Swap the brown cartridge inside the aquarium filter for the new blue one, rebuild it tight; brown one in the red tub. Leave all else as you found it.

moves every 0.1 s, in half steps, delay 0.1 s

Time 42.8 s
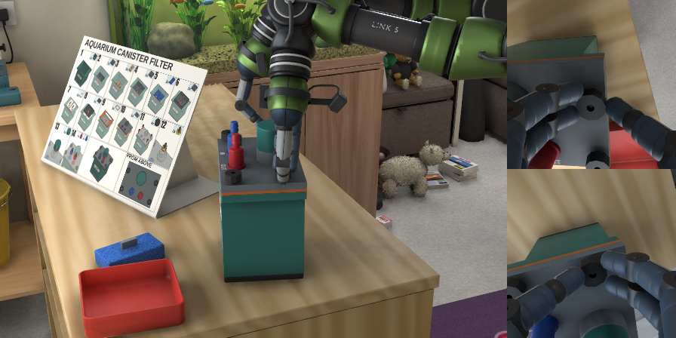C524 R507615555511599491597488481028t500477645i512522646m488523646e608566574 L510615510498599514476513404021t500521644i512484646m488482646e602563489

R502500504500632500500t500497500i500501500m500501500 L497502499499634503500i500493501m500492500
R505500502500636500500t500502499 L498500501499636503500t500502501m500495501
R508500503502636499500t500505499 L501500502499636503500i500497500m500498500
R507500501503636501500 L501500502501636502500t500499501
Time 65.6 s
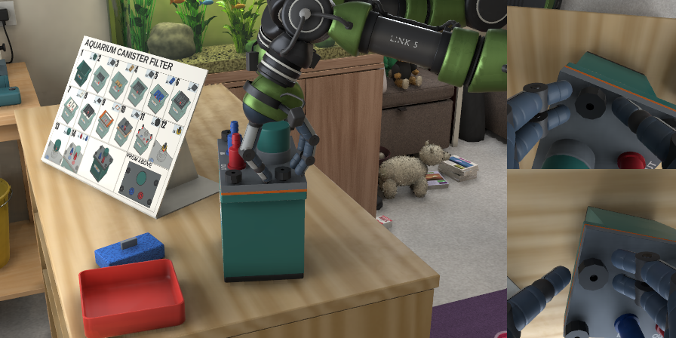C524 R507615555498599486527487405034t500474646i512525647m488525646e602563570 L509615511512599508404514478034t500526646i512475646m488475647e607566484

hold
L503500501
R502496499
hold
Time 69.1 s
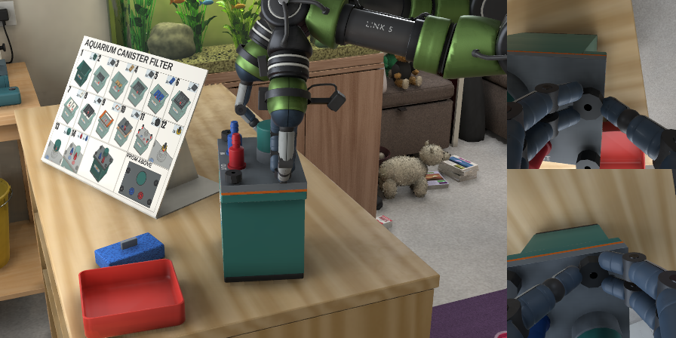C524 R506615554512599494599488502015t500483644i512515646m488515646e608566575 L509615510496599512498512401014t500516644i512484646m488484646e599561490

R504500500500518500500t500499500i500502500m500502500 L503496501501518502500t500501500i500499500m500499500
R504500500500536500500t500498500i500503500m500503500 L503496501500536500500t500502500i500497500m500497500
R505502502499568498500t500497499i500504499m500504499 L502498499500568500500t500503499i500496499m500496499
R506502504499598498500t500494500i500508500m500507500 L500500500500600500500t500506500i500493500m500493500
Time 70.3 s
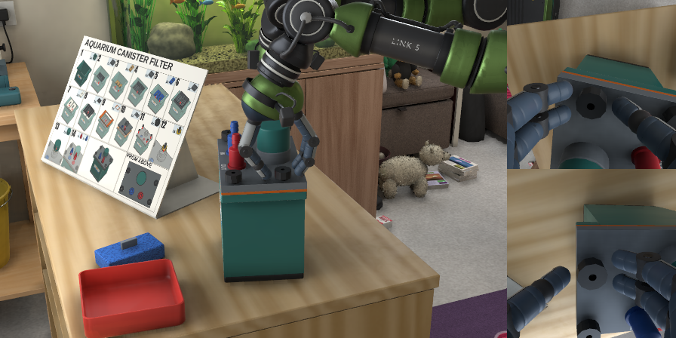C524 R507615555495599486505487401034t500474645i512525646m488525646e600562569 L509615511513599505401513500033t500526646i512476646m488475646e608566484

hold
hold
hold
R502500499500500500500
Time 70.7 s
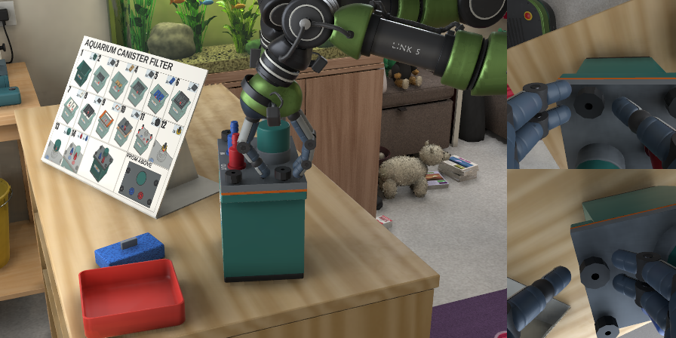C524 R507615555494599488496487401034t500474645i512525646m488525646e599561569 L508615511512599504401512509034t500526646i512475647m488475646e608567483

R502500499
hold
hold
hold
hold
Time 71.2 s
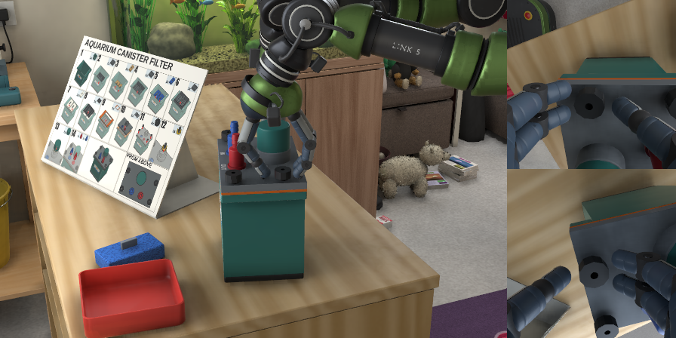C524 R507615555494599488496487401034t500474645i512525646m488525646e599561569 L509615511512599505401512509034t500526646i512475647m488475646e608567483

hold
L504502500
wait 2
R504500500500498500500t500508500i500493500m500492500 Lt500495500i500506500m500508500
Rt500504499i500498500m500497500 L503502501500498500500m500510500
R504500500500494500500t500518493i500486496m500486496 L503502501500494500500t500494500i500506500m500505500
R503500501500488500500t500505500i500496500m500495500 L503502501500488500500t500494500i500506500m500505500
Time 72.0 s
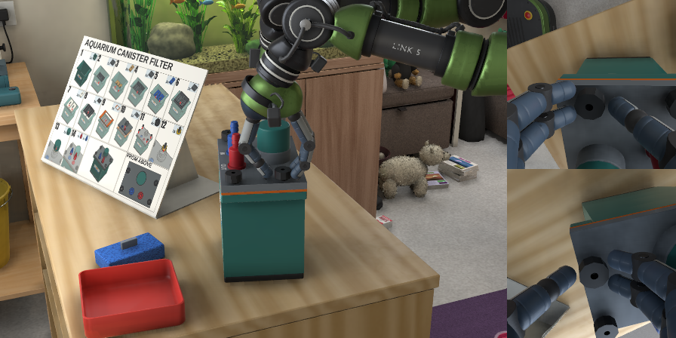C524 R507615555494599487497487401022t500481644i512520646m488520646e599561569 L509615511513599505401512508023t500522646i512480647m488482647e608567483

R503500501500474500500t500501502i500497501 L504500500500476500500t500497500i500502500m500501500
R502500499500458500500t500499501i500501501m500499500 L504500500500460500500t500491496i500507497m500508497
R502502499501430502500t500518491i500487495m500485494 L505500497500430500500t500484492i500513494m500514494
R500502500501402502500t500531480i500476488m500475488 L505502497499402498500t500488494i500509496m500511496
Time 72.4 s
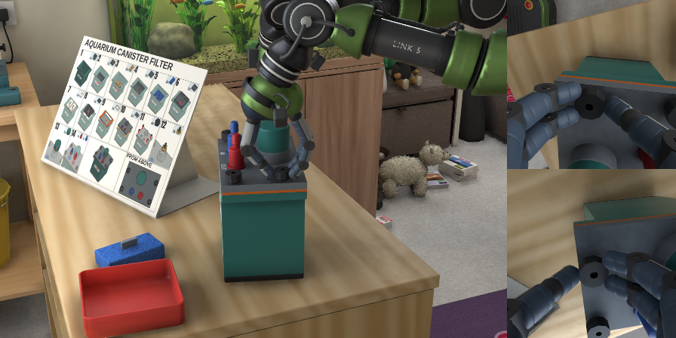C524 R507615555497599486516487402016t500483644i512516645m488517646e600562569 L509615510512599507401513489016t500517644i512484646m488484646e608567484

R500502500501382502500t500534478i500474487m500473487 L505500497499382498500t500485494i500511496m500512496
R501500497501372502500m500473487 L507498497498372501500t500481491i500515494m500517493
R502498495501368502500t500533478i500473486m500471485 L508498498498368501500t500475487i500519492m500521491
R502498495499368503500t500534477m500470484 L508498498498368501500t500472484i500521490m500523489
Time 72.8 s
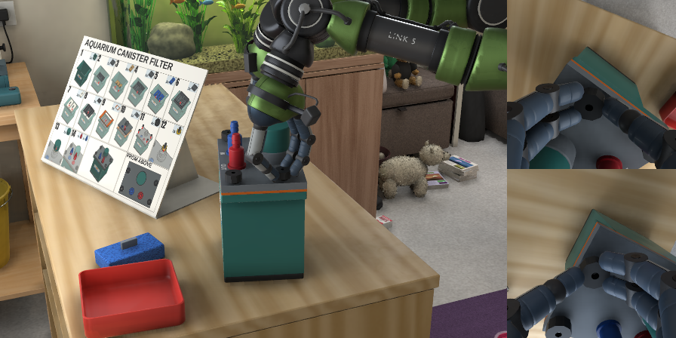C524 R506615555506599487573487433013t500485642i512515644m488516645e605565572 L509615510506599513429513430014t500516644i512485645m488485646e606565486

R504498494499366503500i500473486 L508498498497368499500t500471483i500522489m500524488
R505498496499374503500m500471485 L509496500497374499500
R505498496500408504500 L508496498497408499500
R505498497500446504500 Lt500471484i500523489m500525488
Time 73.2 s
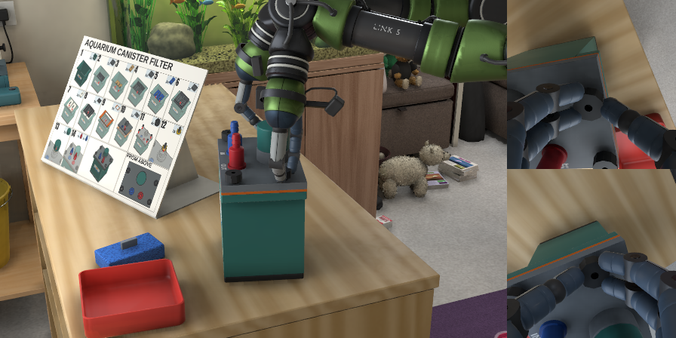C524 R506615555513599494599487493012t500486642i512514644m488516645e607566574 L509616510496599513489513401013t500515643i512486645m488485645e601562489

R505498497499478503500 L506496499t500471483m500526487
L506496499500494500500
hold
hold
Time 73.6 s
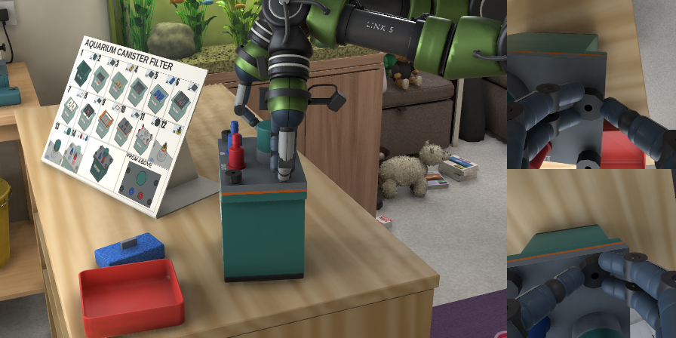C524 R506615555513599495599488503012t500486642i512514644m488516645e607566575 L509615510495599513498512401013t500515643i512486645m488485645e600562490

hold
R506498499498502501500t500519490i500486494m500484493 L506496499500504500500t500484493i500512495m500514494
R506498499501506502500t500500499i500499500m500499500 L506496499500508500500t500499500i500501500m500501500
R506498499501518502500t500499500i500501500m500501500 L504496500500520500500t500501500i500499500m500499500
R506500499501536502500t500498500i500503500m500503500 L504498500500536500500t500502500i500498500m500498500
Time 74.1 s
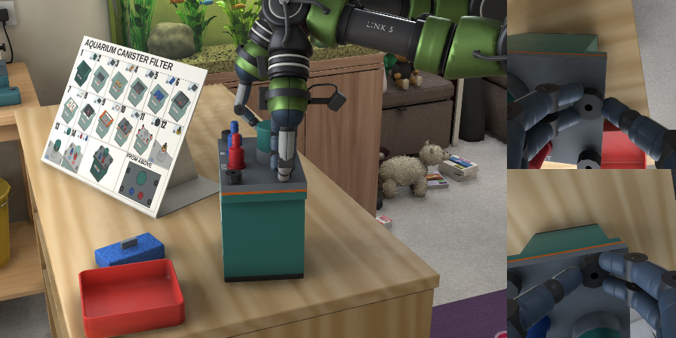C524 R506615555512599494599488500016t500483643i512515645m488517645e607566575 L509615510496599513495512401016t500518644i512484646m488484646e600562490

R505502502500568500500t500498500i500504500m500504500 L503500501500568500500t500503499i500497499m500497499
R506502504499598498500t500498500i500504500 L500500500501600502500t500506500i500494500m500493500
R506502504500620500500 L498500501501624502500t500508501i500493501m500492500
R506500504500632500500 L497502499501634502500t500507502
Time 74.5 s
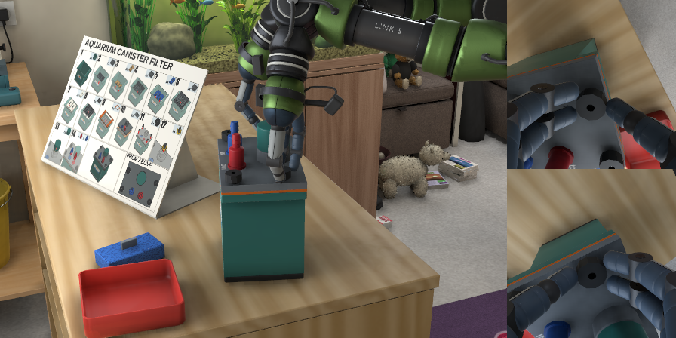C524 R507615555509599489589487457023t500479643i512519645m488520645e607566573 L509615510502599514453513413027t500523644i512479646m488478646e603564488

R505500502502636499500t500500499 L498502501501636502500t500503502i500496501m500497501
R504500500502636499500 L500502500501636502500
R504498500502636499500 L499500503502636504500
R504498500503630501500 L499500503502628504500
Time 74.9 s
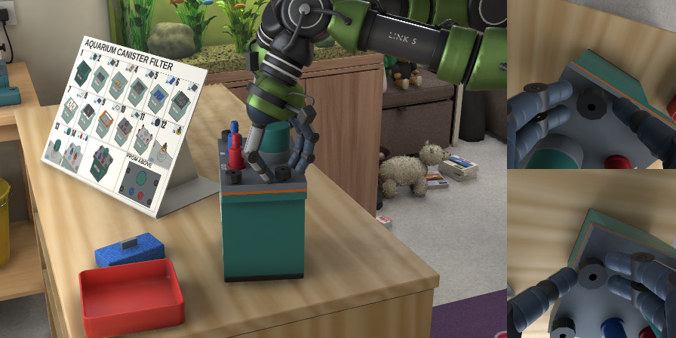C524 R507615555501599485545486412024t500479642i512520645m488521645e604564571 L509615511511599510409514460034t500526646i512476647m488475647e606566486

R504496503503594501500t500501500 L501500502500594504500
R504498503503554501500t500500501i500502500m500501500 L500498500
Rt500497502i500503501m500503501
R503496501500506500500t500496502i500504501 L503500501501506502500
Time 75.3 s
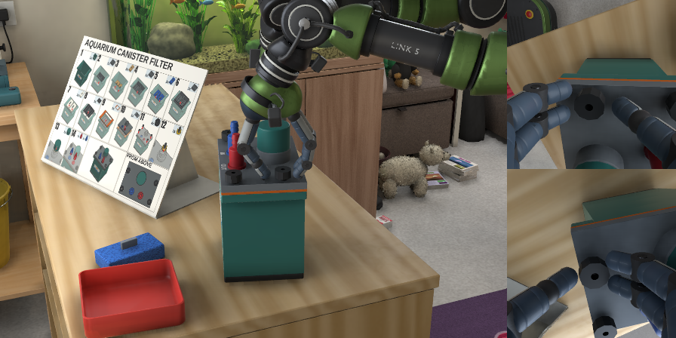C524 R507615555494599488496487401025t500479643i512521645m488521645e599561569 L508615511513599504401512508034t500526646i512475647m488475647e608567483

Rt500496502m500503501
Rt500497501
R502500499i500502501
Rt500498501
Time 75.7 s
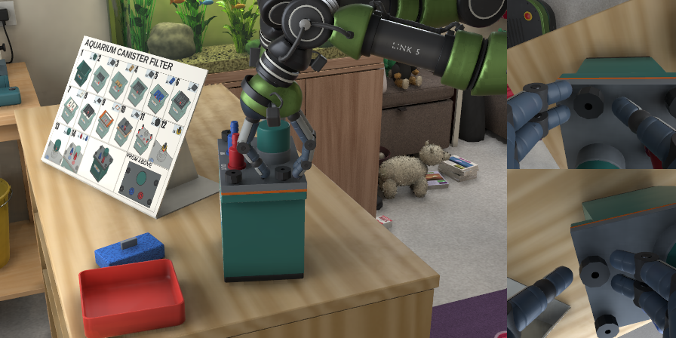C524 R507615555494599487495487401032t500475645i512524646m488524646e599561569 L508615511512599504401512509034t500526646i512475647m488475647e608567483

Rm500501500 L504500500
Rt500507500i500492500m500496500 Lt500495500i500505500m500506500
R503500501500498500500t500505500i500490500 L505500502500498500500
R503500501500496500500t500505500i500495500 L505502502500496500500t500494500i500505500m500506500
R503500501500490500500t500505500i500495500m500496500 L504502500500492500500t500494500i500505500m500506500
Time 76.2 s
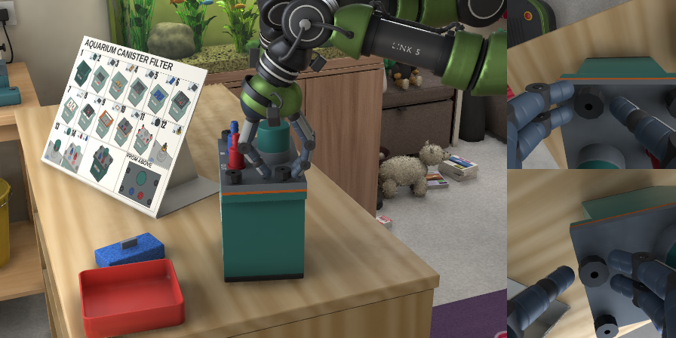C524 R507615555494599487496487401024t500479645i512518647m488521646e598561569 L509615511513599505401512509026t500522646i512479647m488479647e608567483

R503502501501482502500t500505500m500496500 L504502500500482500500t500495500i500505500m500505500
R503502501501470502500m500496500 L504500500500470500500t500496499i500503499m500504499
R502502499501446502500t500504498i500496498m500498499 L504500500500446500500t500487495i500509497m500510496
R500502500500416500500t500512495i500489496m500491497 L505500497499416498500t500481491i500513495m500514494
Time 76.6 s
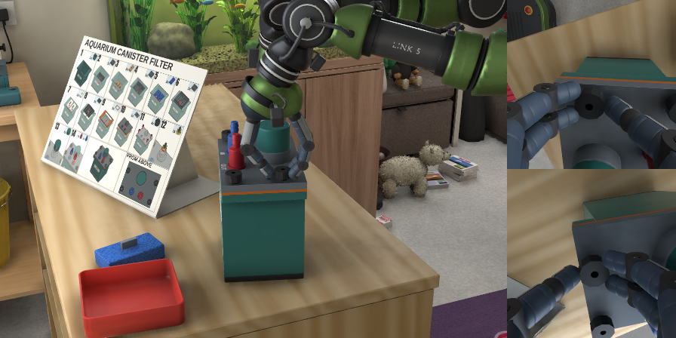C524 R507615555495599487507487401018t500483646i512517647m488518647e600562569 L509615511512599506401512498018t500518646i512483646m488483647e608567484

R500500500500390500500t500516492i500486494m500489495 L505500497499390498500t500483492m500512495
R500500500501374502500t500515493i500487495m500489496 L507500497500374500500t500482491i500512495m500513495
R501500497499370503500t500515493i500487495 L508498498498368501500t500481491i500514494m500514494
R503498496499368503500t500517493i500485495m500488496 L508498498498368501500t500479490i500515494m500516494
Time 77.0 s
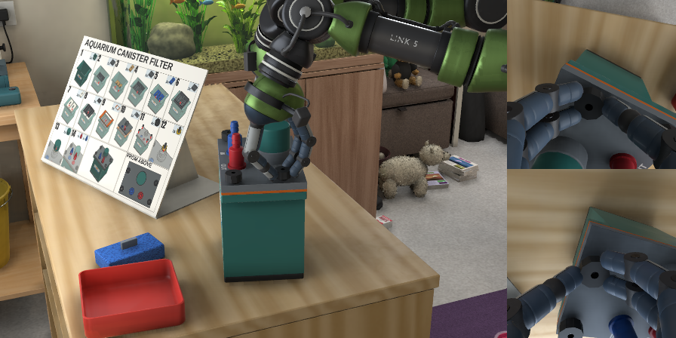C524 R506615555504599486560487421015t500484644i512516646m488517645e605565572 L509615510508599512418514444014t500516644i512485646m488485646e606566486

R503498496499368503500t500521490i500482492m500485494 L508498498497368499500t500477489i500516493m500517493
R503500496500368504500t500524488i500480491m500483493 L509498500497368499500t500476488i500517493m500518492
R503500496500390504500t500526486i500479490m500481492 L509498500497388499500
R503500496500428504500t500525487i500479491 L506498499497426499500
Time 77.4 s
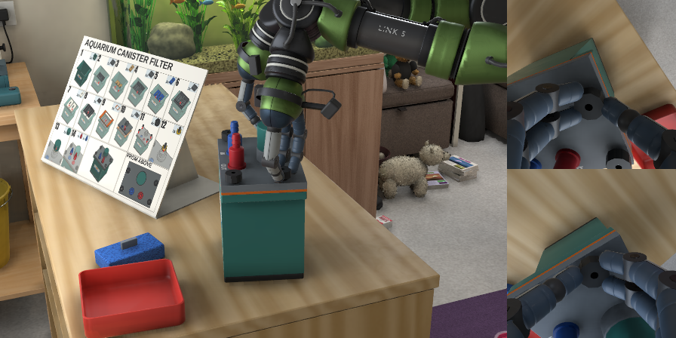C524 R506615555512599492597487481014t500484644i512515646m488516645e607566574 L509615510498599514475513404014t500516644i512485645m488485646e601562489

R504498498m500482492 Lt500477489
Rt500522489i500481492m500484493
Rt500516493i500486494m500489496
hold
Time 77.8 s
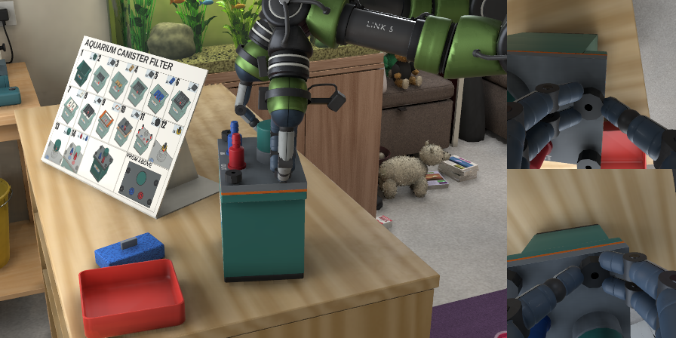C524 R506615554512599495599488503013t500485644i512515646m488516645e607566575 L509615510495599513498512401014t500516644i512485646m488485646e599561490

Rt500513495i500489496m500491497 Lt500482492i500513495m500514495
R504500500500502500500t500504499i500496499m500497499 L504498500500502500500t500494498i500505499m500505499
R504500500500506500500t500499500i500501500m500501500 L504498500500506500500t500501500i500499500m500499500
R504500500500518500500t500498500i500502500m500502500 L504498500500518500500t500502500i500498500m500498500
R505500502500536500500t500497500i500503500m500503500 L504500500500536500500t500503500i500497500m500497500
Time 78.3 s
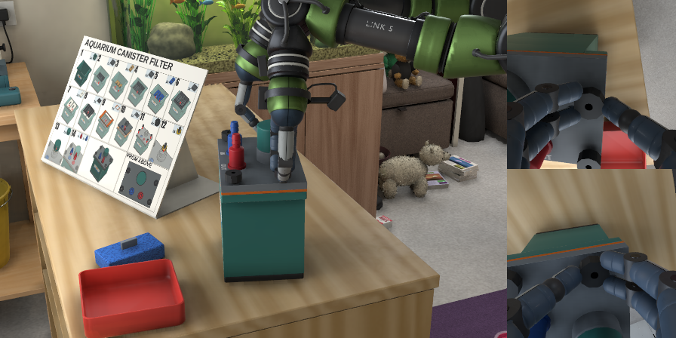C524 R506615554512599494599488501017t500483645i512516646m488517646e607566575 L509615510496599513497513401017t500518645i512483646m488484646e599561490

R505500502499568498500t500497500i500504500m500504500 L503500501501568502500t500503500i500496500m500496500
R507502501499598498500t500493500i500508500m500507500 L501502502501600502500t500507500i500494500m500492500
R505502502500620500500m500505500 L500502500501622502500t500506501i500494500m500492500
R505502502502632499500t500495501i500505500m500504501 L500502500499632503500m500495500
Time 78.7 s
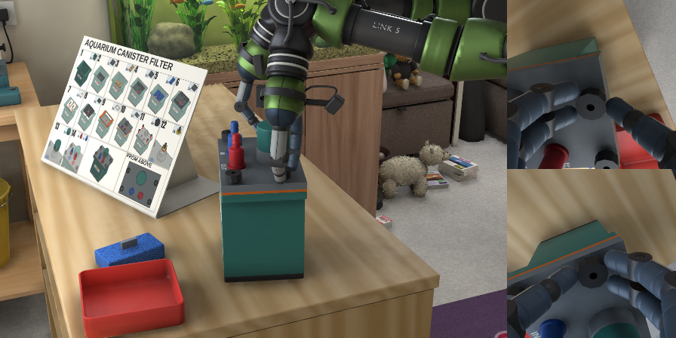C524 R506615555510599489593487465027t500478645i512522646m488522646e607566573 L509615511501599514460513409027t500523645i512479646m488478646e603564488

R505500502502636499500 L500500500499634503500
R505500502502636499500 L500502500499636503500
R505500502503636501500 L498500501501636502500
R507500501503630501500 L498500501502628504500
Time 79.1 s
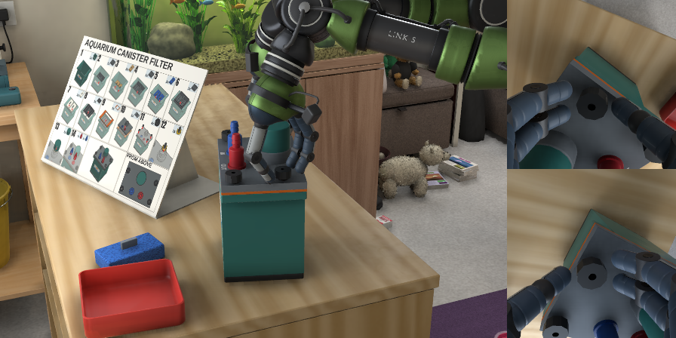C524 R507615555501599485545486412034t500474646i512525646m488525647e603563570 L509615511510599510409514460033t500526645i512475646m488475646e607566485

R505498502503594501500 L498500501502594504500
R505498502502554499500
hold
hold
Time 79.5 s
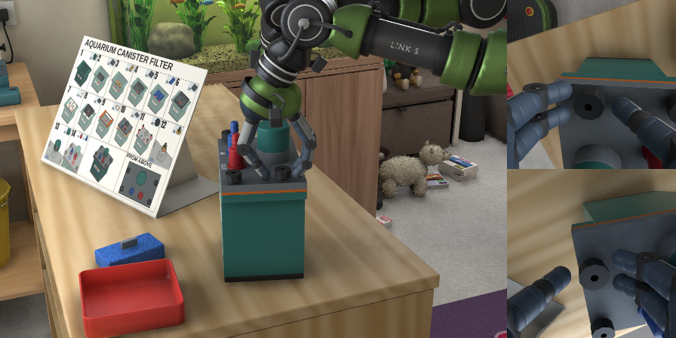C524 R507615555494599488497487401034t500474646i512525646m488525647e599561569 L508615511513599505401513508033t500526645i512475646m488475646e607566483

hold
hold
Rt500505500i500492500m500495500 L504500500t500495500i500507500m500508500
R502500499501496502500i500490500 L504500500500498500500i500510500m500510500
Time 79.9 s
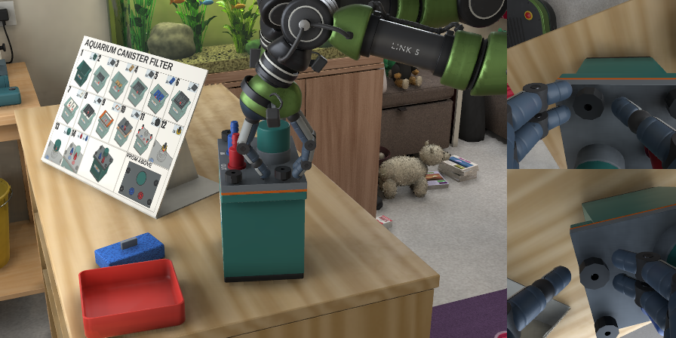C524 R507615555494599487495487401033t500475646i512524646m488525647e599561569 L508615511513599505401512509032t500525645i512476646m488476646e608567483

R502500499500492500500t500505500i500495500m500495500 L504500500500494500500t500495500i500504500m500505500
R503500501500486500500t500505500i500495500m500495500 L504500500500488500500t500495500i500504500m500505500
R503500501500476500500t500505500m500495500 L503500501500476500500t500495500i500503500m500500499
R501502502500460500500t500504499i500497499m500497499 L503500501500460500500t500496498i500503499m500504498
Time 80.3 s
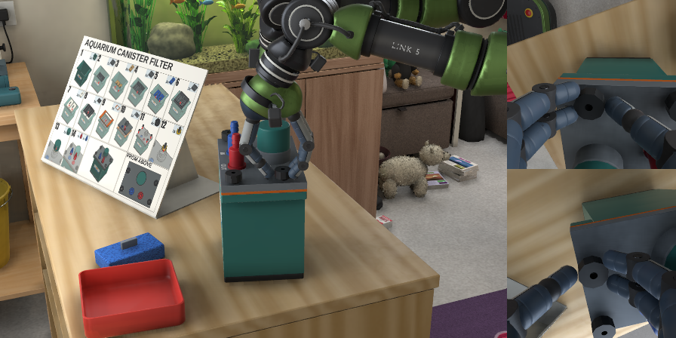C524 R507615555495599487502487401020t500481646i512517647m488519647e599561569 L509615510513599505401513503019t500519646i512483646m488482647e608567483

R501502502501430502500t500515494i500488496m500488496 L504500498500430500500t500487494i500511496m500512496
R500502500501402502500t500524488i500480492m500481492 L505500497500402500500t500479489i500517493m500519493
R500500500501382502500t500524487i500480491m500480491 L505500497498382501500t500481491i500516494m500516494
R499498498501372502500t500523488i500481492m500481492 L507500497497372499500t500481491i500515494m500516494
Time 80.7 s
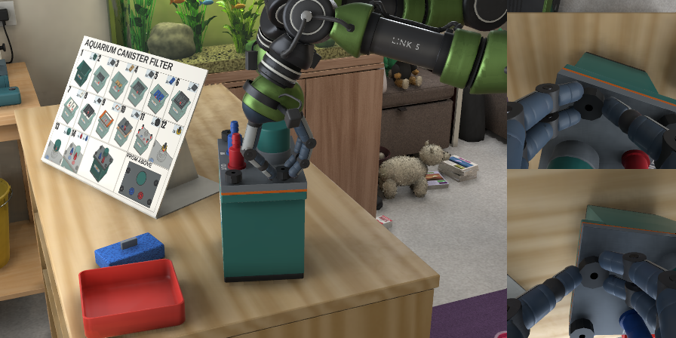C524 R507615555501599486545487412014t500484644i512514646m488516646e603564571 L509615510510599511410513460014t500516644i512485646m488485646e607566485

R499498498499370503500t500517492i500485494m500486494 L508500498497368499500t500478489i500517492m500518492
R501498497499368503500t500518492m500485494 L508500498498368501500t500476487i500520491m500520491
R500498496499368503500t500521491i500483493m500483494 L509500500498368501500t500473485i500522490m500523490
R500498496500374504500t500524488i500480491m500481492 L509498500497374499500m500523489
